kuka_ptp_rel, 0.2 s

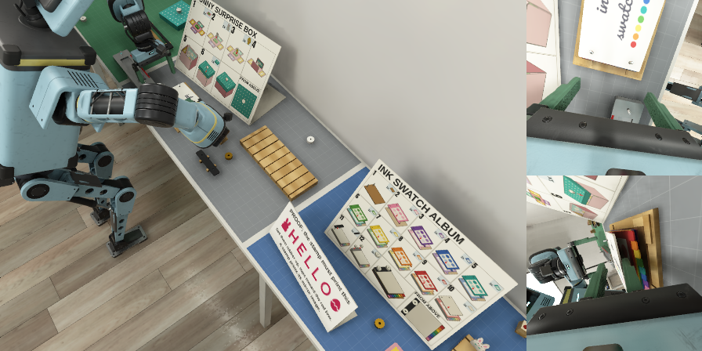R joints -13 129 -9 110 -145 -61 121, 411 -288 59, 10 94 -31, -3 -31 -95, 28. L joints 129 6 -98 104 -83 66 7, 392 -104 64, 0 -26 -97, -100 0 0, 110. Torso joints 380. Base. Camera 7 -1225 1168, 33 42 -84, 79 -61 0

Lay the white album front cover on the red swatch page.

R: PTP_REL {A1 3.88, A2 1.23, A3 -4.21, A4 1.06, A5 -0.01, A6 1.68, A7 0.75}
L: PTP_REL {A1 -0.04, A2 0.02, A3 -0.01, A4 -0.07, A5 0.02, A6 0.00, A7 -0.10}
